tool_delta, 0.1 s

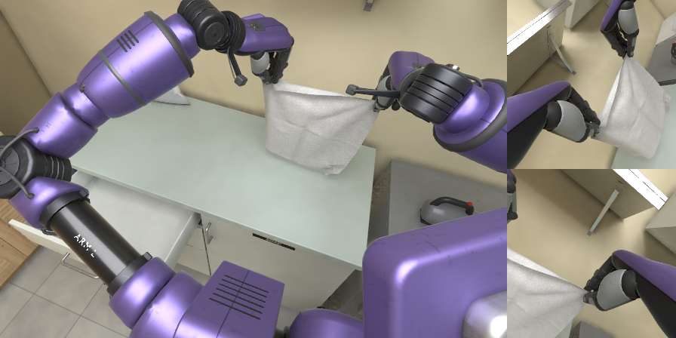R 402 481 675, 12 91 40, 35 -42 84, 0, tips 26 72 218, 38 92 221, 6 87 219, -22 88 213, -48 92 192. L 84 484 788, 14 91 39, -79 34 -51, 0, tips 25 -73 217, 38 -89 220, 7 -89 219, -22 -88 213, -48 -92 191. Camera 1807, 4 77 64, 100 -6 0

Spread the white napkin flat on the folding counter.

R501500501500501500500t503528490i498481493m501493497r500500500l500500500 L499500500500500500500t503473490i498516494m501508496r500499500l499499500
